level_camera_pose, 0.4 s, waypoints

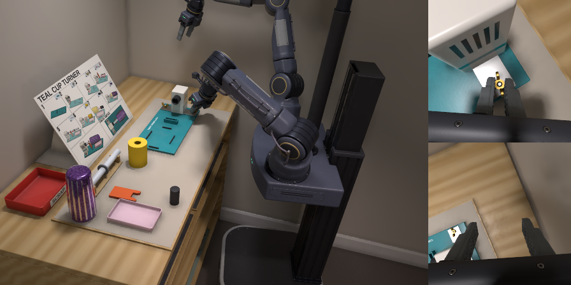R -83 591 1746, -29 94 18, 53 0 85, 60. L -13 849 1537, -34 86 38, 75 0 66, 12. Base. Camera 892, 5 55 83, 100 -9 0
R479648686471594518553500585060 L497712634466586538575500566012 B500500500

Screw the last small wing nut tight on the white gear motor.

L497712634466586539576500565030
